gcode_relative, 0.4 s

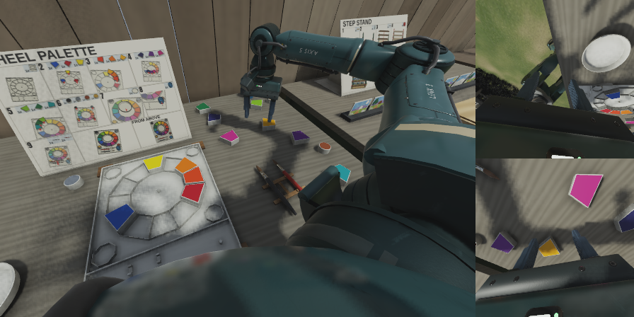R 438 -417 72, -1 0 -100, 85 53 0, 66. L 286 326 156, -32 -20 -93, 73 -68 -10, 58. Base. Head -39 46. Camera 92 -51 384, 54 -44 -72, -63 -78 0

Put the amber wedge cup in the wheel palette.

T1 G91 G1 X-0.3 Y-37.9 Z-7.1 A0.2 B-0.2 C11.7 S66.1
